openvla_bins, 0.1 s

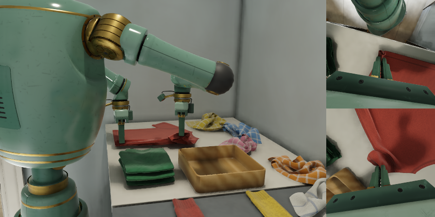R 72 93 1144, -1 99 11, 12 -11 99, 4. L -161 122 1149, 3 100 9, -22 -8 97, 4. Base. Camera 1222, 1 -97 -24

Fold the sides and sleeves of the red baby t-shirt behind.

126 123 133 123 118 125 14 128 127 130 122 127 125 15 128 128 128
